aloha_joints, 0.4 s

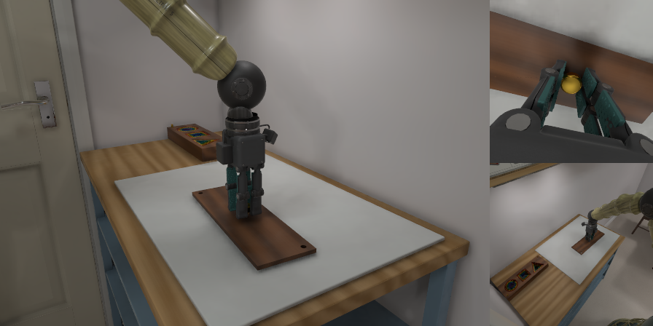R joints 151 13 -46 107 18 -45 -25, 534 -673 45, 1 0 -100, -57 -82 0, 28. Torso joints 455. Base. Camera -43 -1012 358, 82 48 -32, 50 -87 -2
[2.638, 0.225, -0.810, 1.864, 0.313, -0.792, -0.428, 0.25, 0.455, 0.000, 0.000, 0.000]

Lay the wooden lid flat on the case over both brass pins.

[2.671, 0.141, -0.798, 1.826, 0.309, -0.903, -0.371, 0.19, 0.455, 0.000, 0.000, 0.000]
